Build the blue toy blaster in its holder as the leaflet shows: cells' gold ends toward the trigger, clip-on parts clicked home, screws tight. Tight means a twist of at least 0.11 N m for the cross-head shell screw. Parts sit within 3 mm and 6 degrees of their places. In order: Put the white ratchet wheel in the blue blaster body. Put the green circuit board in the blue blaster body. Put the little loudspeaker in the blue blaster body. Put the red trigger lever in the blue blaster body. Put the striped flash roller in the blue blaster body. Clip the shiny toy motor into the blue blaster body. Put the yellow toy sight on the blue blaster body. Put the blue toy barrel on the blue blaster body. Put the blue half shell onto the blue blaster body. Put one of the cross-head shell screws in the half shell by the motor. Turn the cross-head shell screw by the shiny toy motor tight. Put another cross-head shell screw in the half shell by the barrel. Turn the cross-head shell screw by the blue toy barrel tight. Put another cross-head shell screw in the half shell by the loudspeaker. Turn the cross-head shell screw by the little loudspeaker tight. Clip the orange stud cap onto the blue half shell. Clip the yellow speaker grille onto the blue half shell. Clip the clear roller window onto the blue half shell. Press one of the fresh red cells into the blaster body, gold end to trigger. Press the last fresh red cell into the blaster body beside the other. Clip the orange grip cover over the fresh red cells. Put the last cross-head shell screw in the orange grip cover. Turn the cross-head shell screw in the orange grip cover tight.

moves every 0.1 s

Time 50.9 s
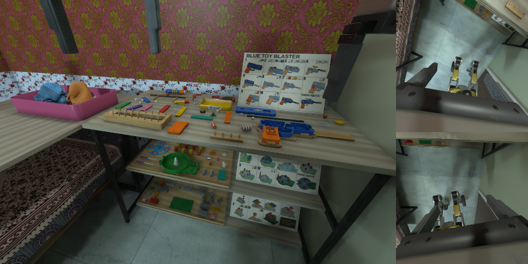C529 R563520309500600500600500501110e601481250 L469504313500600500600500501110e418483274 E500530

hold
B503500499
B509500498
B518500496
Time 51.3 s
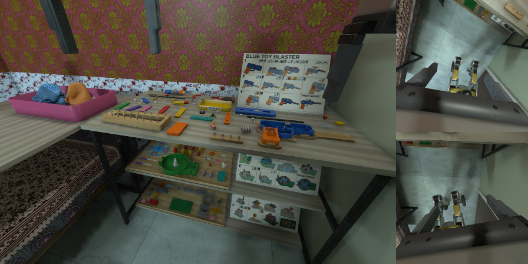C530 R564519309500600500600500501110e603480250 L470503314500600500600500501110e419482275 E500530

B528500494
B537500492
B544499490
B551499488
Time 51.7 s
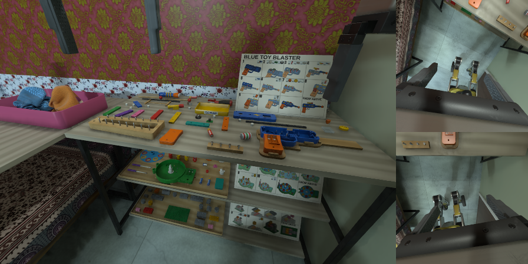C530 R563519311500600500600500500110e601481250 L469504317500600500600500500110e418483276 E500530

B557499487
B561500486
B564499485
B567499484
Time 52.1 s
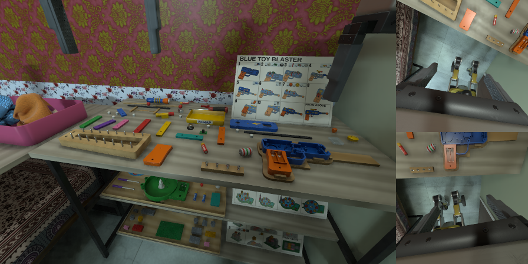C530 R564516314500600500600500498110e600478251 L469501321500600500600500498110e417479280 E500530

B568499484
B568499485
B566499485
B563499486
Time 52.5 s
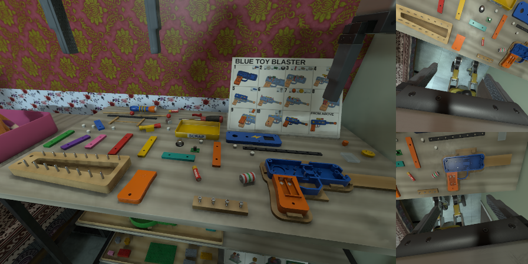C529 R565515315500600500600500500110e603477253 L471500321500600500600500500110e420478278 E500530

B559499487
B553500488
B547500489
B540500490
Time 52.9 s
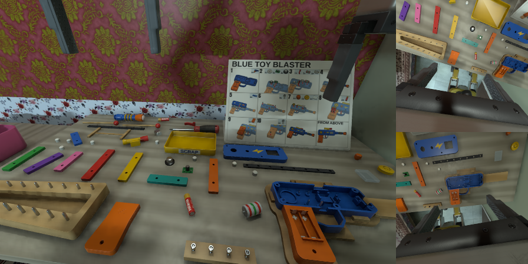C530 R562520309500600500600500501110e600482248 L468505314500600500600500501110e417483273 E500530

B533499492
B524500494
B514500497
B505500499
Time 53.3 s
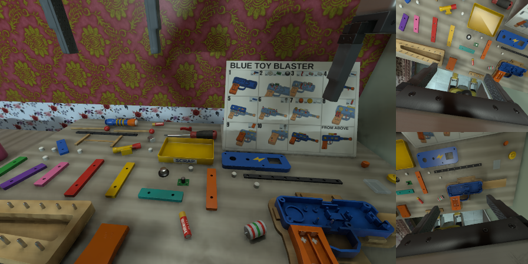C530 R565520308500600500600500500110e603481248 L471504313500600500600500500110e420483274 E500530

hold
hold
hold
hold
hold
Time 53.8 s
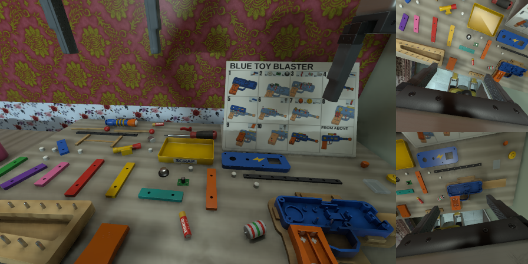C530 R563519310500600500600500502110e602481252 L469504314500600500600500502110e419483275 E500530

R500498500 L500498500
R500491500e500491500 L500491500e500491500
R500483500e500482500 L500483500e500482500
R500477500e500478500 L500477500e501478500
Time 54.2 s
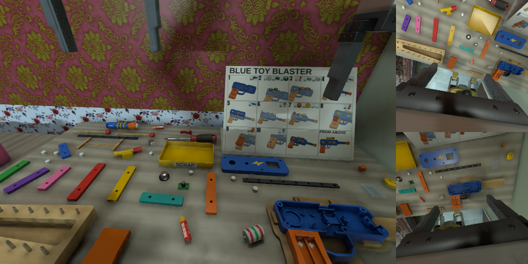C530 R565522307500600500600500499110e602485248 L471506313500600500600500499110e420487275 E500530

R500475500e498478500 L500475500e502478500
R500476500e499478500 L500476500e502479500
R500479500e500479500 L500479500e500479500
R500483500e501480500 L500483500e498480500
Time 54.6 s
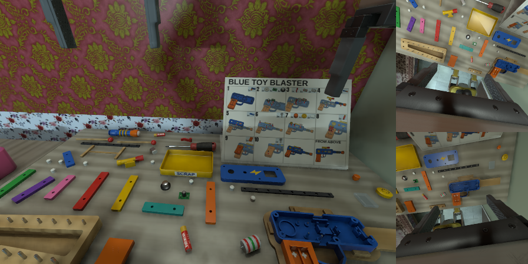C530 R565517309500600500600500501110e602481250 L470502314500600500600500501110e421483275 E500530

R500489500e502484500 L500489500e497484500
hold
hold
hold
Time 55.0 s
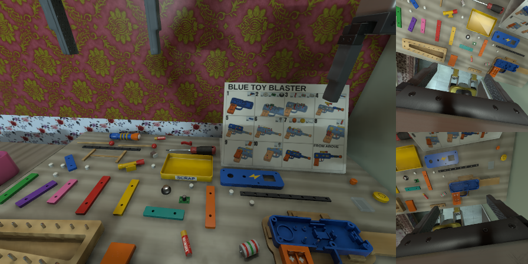C530 R558520307500600500600500500110e596481247 L464504312500600500600500500110e413483274 E500530

hold
hold
E494506
E474526
E452549
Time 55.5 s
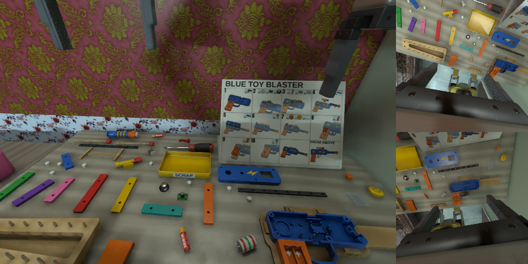C531 R557519308500600500600500501110e596481249 L463504312500600500600500502110e412482272 E498532

E440560
E450550
hold
hold
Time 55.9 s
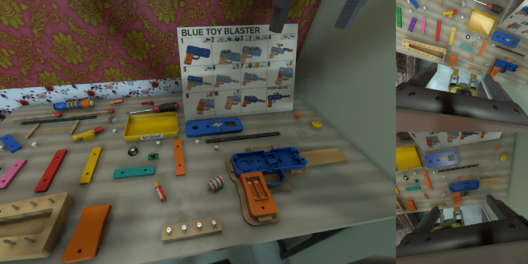C544 R545514327500600500597500524110e596476278 L452499310500600500597500524110e412478260 E486544

hold
hold
hold
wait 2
E490491
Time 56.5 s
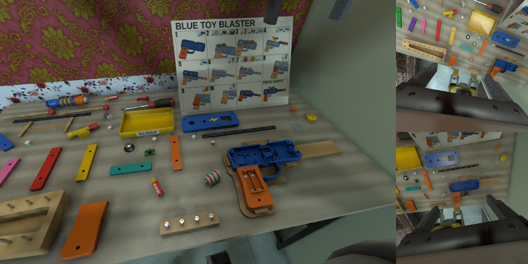C545 R540514328500600500597500525110e592475280 L447499310500600500597500525110e408477259 E485545

E466468
E433436
E402406
E381386
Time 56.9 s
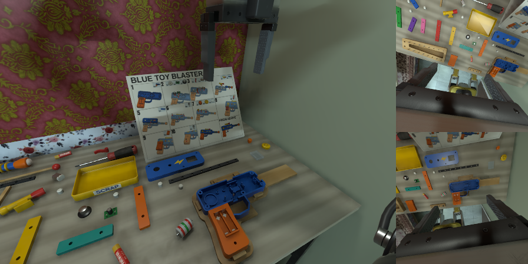C532 R516518332500600500587500549110e578480299 L431503290500600500587500549110e406481232 E468529

E376381
E387391
E413416
E448450
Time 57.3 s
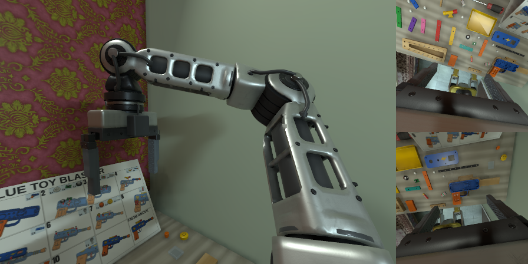C505 R463526323500600500556500583110e533488322 L406511248500600500555500583110e410490184 E441503

hold
hold
hold
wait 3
R500501500 L500501500
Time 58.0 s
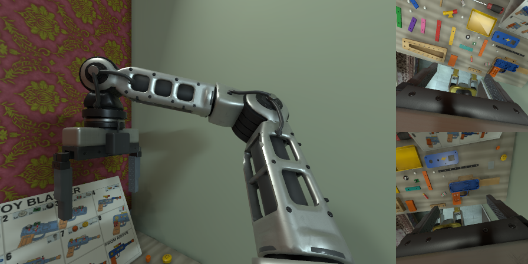C500 R460532321500600500547500588110e530494327 L411517241500600500547500588110e421495178 E438500

R500505500e500505500 L500505500e500505500
R500513500e500513500 L500512500e500513500
R500520500e500520501 L500520500e499520500
R500525500e500522501 L500525500e498523499
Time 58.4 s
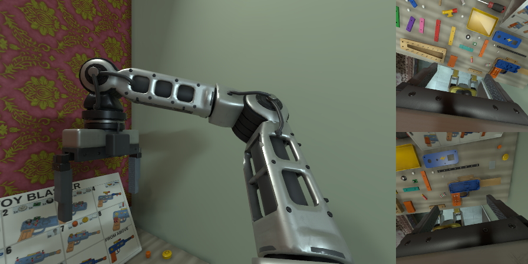C500 R459531322500600500547500588110e529492328 L410516241500600500546500589110e420494177 E438500

R500525500e500522501 L500525500e499523498
R500522500e500521501 L500523500e500521499
R500520500e500520500 L500520500e500520500
R500520500e500520500 L500519500e500520500
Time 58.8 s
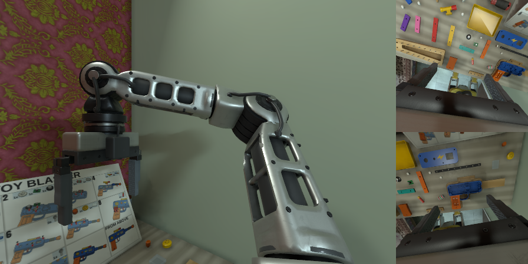C500 R459536323500600500547500588110e529497329 L410521242500600500547500588110e420499178 E438500

R500520500e500520500 L500520500e500520501
R500516500e499519499 L500516500e501519502
R500509500e499514498 L500509500e502513503
hold
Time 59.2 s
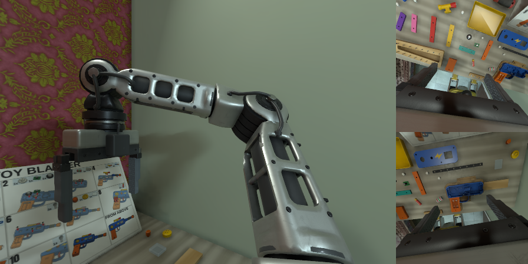C500 R457535325500600500548500588110e527496330 L408519245500600500547500588110e417498182 E438500

hold
hold
hold
hold
E509510
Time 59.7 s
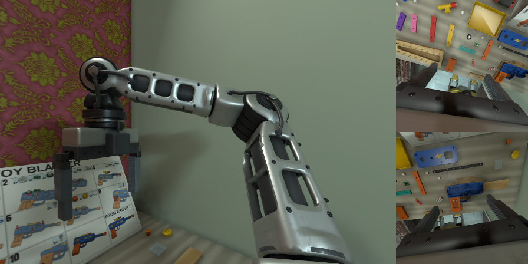C500 R457534325500600500547500588110e527496330 L408519245500600500547500588110e417497182 E438500

E532535
E560567
E582592
E588598
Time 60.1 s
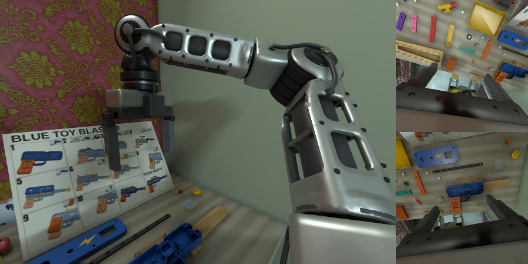C510 R475527326500600500560500580110e545489321 L414512254500600500560500580110e414491190 E450513

E574583
E546552
hold
hold
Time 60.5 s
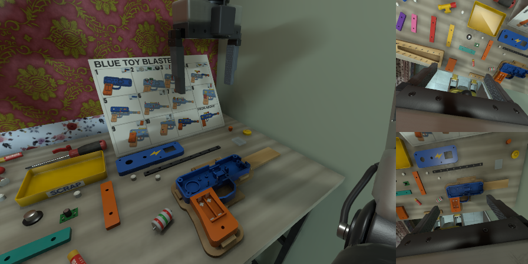C530 R505520330500600500581500559110e571481304 L426504279500600500581500559110e407483218 E464530

hold
hold
hold
hold
R499501508501504501460
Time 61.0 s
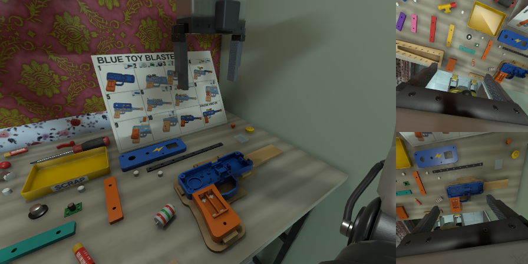C531 R507519330500600500582500557108e572481304 L426504280500600500582500558110e407483219 E465530

R499501516502508503460
R498502522504512505460
R498503526505514505460
R498503529505515505460
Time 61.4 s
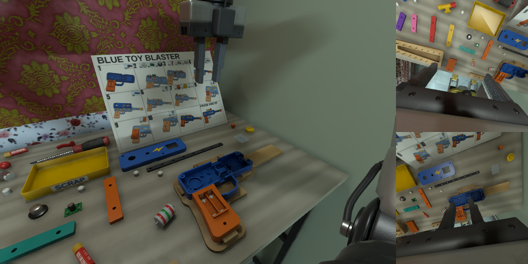C531 R506521341494600507591503541016e572482305 L426504280500600500582500558110e407483219 E465530

R499504531505515506470
R499502531505515506500
R499502531504515506500e499508510
R498502530505515505500e499509511
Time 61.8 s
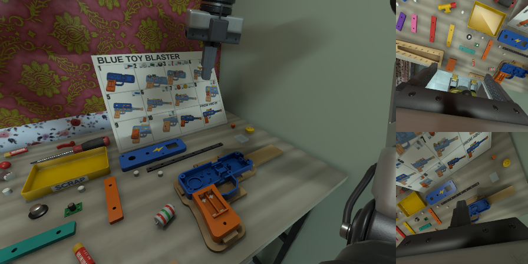C531 R505522355487598515598510519000e571484307 L426504280500600500582500558110e407483220 E465530

R499502530505515506500
R499501530505515506500
R499502530505515505500
R499502530505515505500
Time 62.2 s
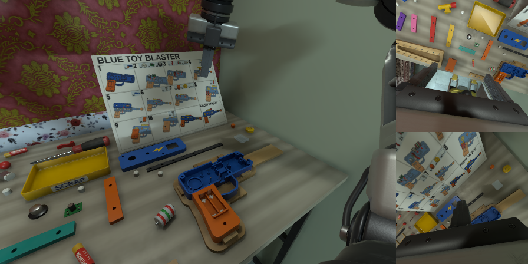C531 R505522368484595526598517497000e569485310 L426504280500600500582500558110e407483219 E465530

R499502530505515506500
R499502531505515506500
R500503530505515506500e495508510
R504505528505514506500e500511510
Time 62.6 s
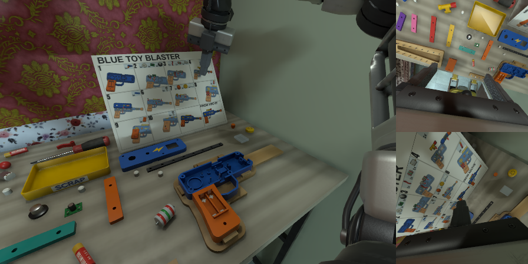C531 R505524381483592536593527476000e566487313 L426504280500600500582500558110e407483219 E465530

R509508527504514507500
R514512524503514509500
R519516521503513510500
R523516518503513510500
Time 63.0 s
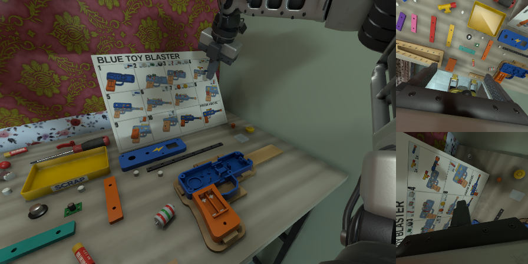C531 R512529391479587544582540459000e571492315 L427504280500600500582500558110e407483219 E465530

R524515518503513510500
R523515519503513510500 L500500500
R522515518503512510500
R517512514502509508500
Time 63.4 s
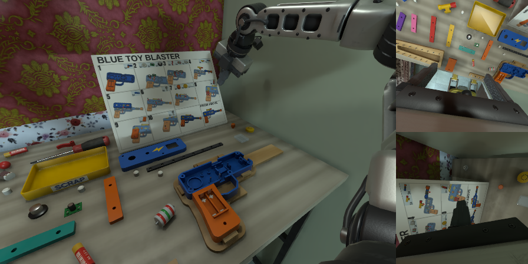C531 R522536399475582552566553447000e579497315 L427504280500600500582500558110e407483219 E465530

R511508510501506505500
R505503505
R502501501500501500500
hold
hold
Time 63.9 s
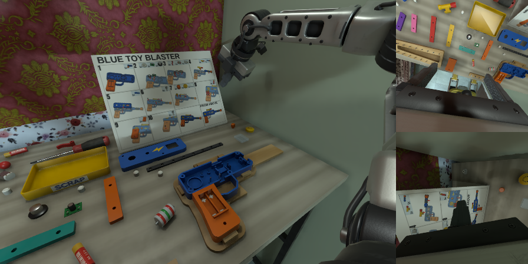C531 R524537401475581553562555445000e581499315 L427504280500600500582500558110e407483219 E465530

hold
Re499495498
Re495488495
Re493485493
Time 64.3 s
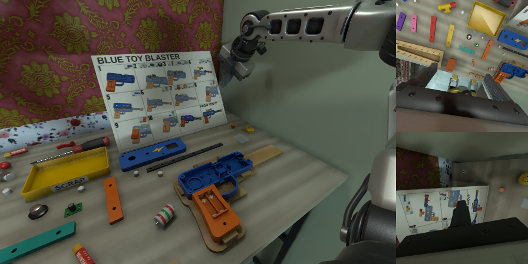C531 R524538401475581553562555445000e580497314 L427504280500600500582500558110e407483219 E465530

Re491484493
Re491484493
hold
hold
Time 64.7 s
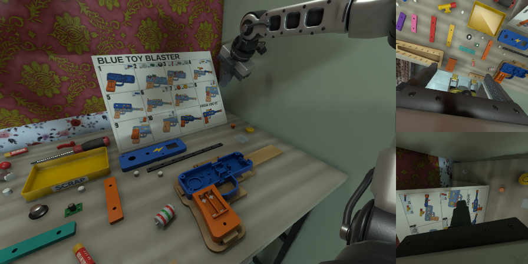C531 R524537401475581553562555445000e577491311 L427504280500600500582500558110e407483219 E465530

hold
R505506506501502503500
R510512511502505506500
R514518516502507508500
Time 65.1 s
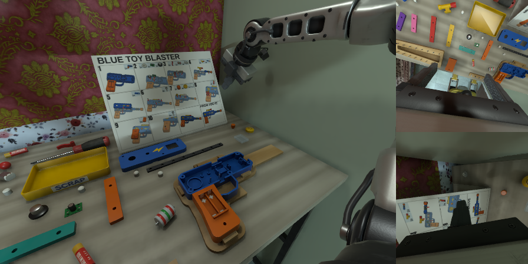C531 R527541404473578556556560443000e579493312 L427504280500600500582500558110e407483219 E465530

R516520520502508509500
R518522522503509510500
R517522522503508510500
R513517517502506507500
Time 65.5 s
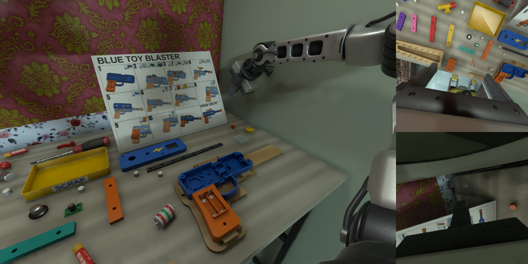C531 R534551414469572562539569439000e582501315 L427504280500600500582500558110e407483219 E465530

R509511511501504505500
R504505505501502503500
hold
R500500500
hold
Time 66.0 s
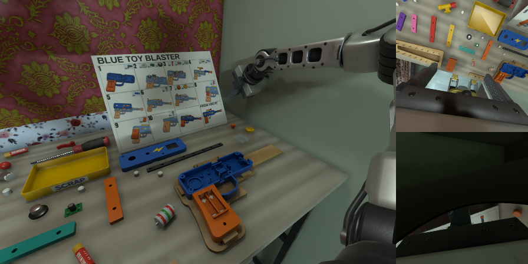C531 R536553416469571564535571439000e583504316 L427504280500600500582500558110e407483219 E465530

R500500501
R498503504501500500500
R496507507502500501500
R494510510502500502500
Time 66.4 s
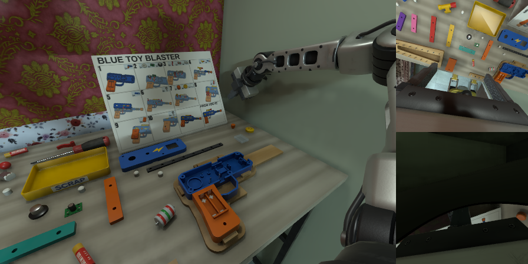C531 R534555418468569565535572440000e582504317 L427504280500600500582500558110e407483219 E465530

R493512513503499503500
R492512513504499503500
R493512513504499503500
R493512513504499503500
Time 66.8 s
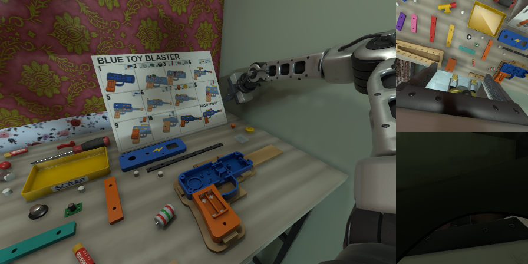C531 R531560424464564568532577445000e580509321 L427504280500600500582500558110e407483219 E465530

R494514513503499503500
R494513513503499503500
R494513513
R493513513501500501500
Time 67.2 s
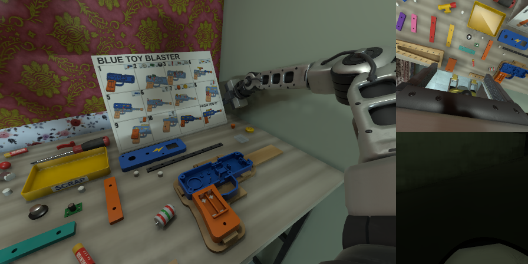C531 R528566430461561569530580447000e576515325 L427504280500600500582500558110e407483219 E465530

R492513513
R493513514
R494512514
R494510510e483506507
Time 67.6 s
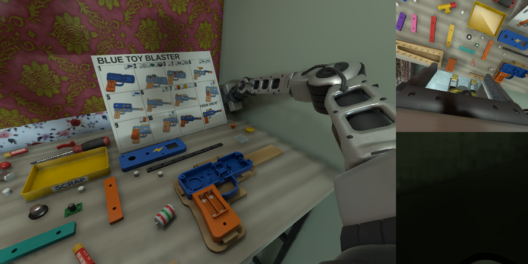C531 R525572435461560570530580448000e570521330 L427504280500600500582500558110e407483219 E465530

R496506506e484499505
R498501504e491497502
Re497499501
hold
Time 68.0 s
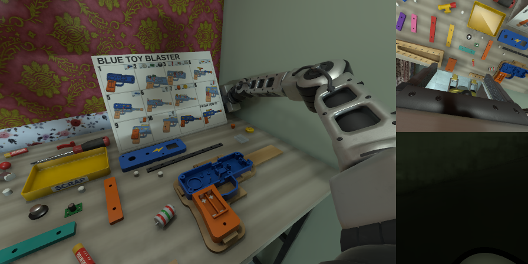C531 R524573437461560570530580448000e565521331 L427504280500600500582500558110e407483219 E465530

hold
R501501498499500499500
R503503495497500498500
R504503492495500498500
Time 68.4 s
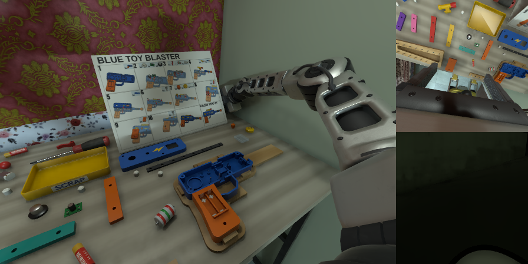C531 R525573435462563568531578446000e565520331 L427504280500600500582500558110e407483219 E465530

R505502491494500497500
R506503490493499496500
R507503489493500496500
R507503489493500496500
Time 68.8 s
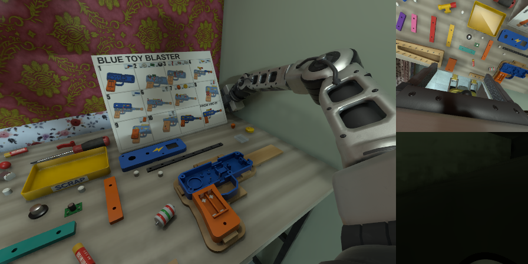C531 R528573431466571561535570438000e566517330 L427504280500600500582500558110e407483220 E465530

R507502490493500496500
R506502490493500496500
R506502489493500496500
R506501489493500496500
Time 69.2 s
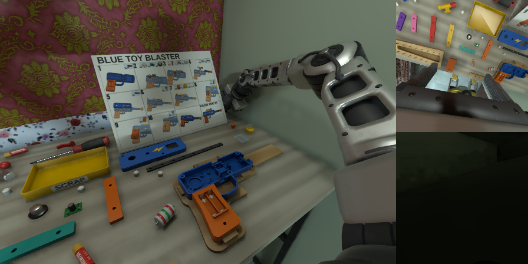C531 R531574426470579553540561431000e565514329 L427504280500600500582500558110e407483219 E465530

R506500488493500496500
R506501489494500496500
R506500489494500496500
R507501489493500496500
